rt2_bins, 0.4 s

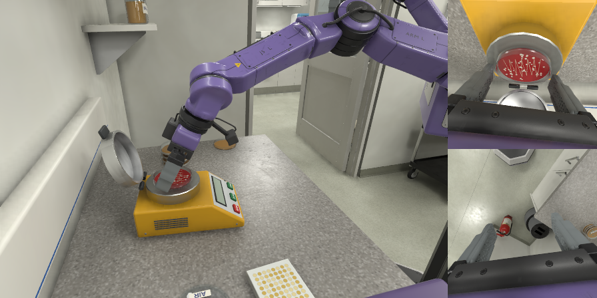R 424 11 431, 0 0 -100, 0 100 0, 94. L 608 630 122, 41 22 -88, -48 88 0, 94. Camera 238 1001 422, 47 -77 -44, -86 -52 -1

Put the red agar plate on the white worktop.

0 128 128 128 128 128 128 0 128 127 128 128 128 128 27
